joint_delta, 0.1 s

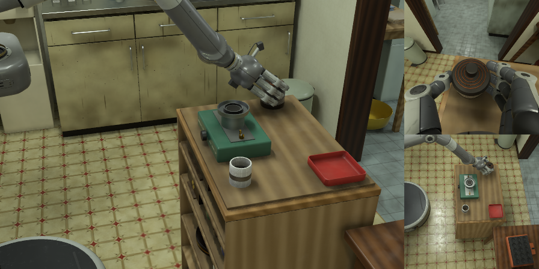R joints -1 67 -7 76 -5 -18 111, 915 -60 73, 78 -6 -62, -8 -100 -1, 73, tips 0 -51 176, 30 40 178, 0 46 178, -30 43 178. Torso joints 833. Camera 64 -1343 803, 36 78 -51, 91 -42 0

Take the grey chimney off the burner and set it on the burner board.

R499504499500506492500485t500518497i500494499m500485498r500489499
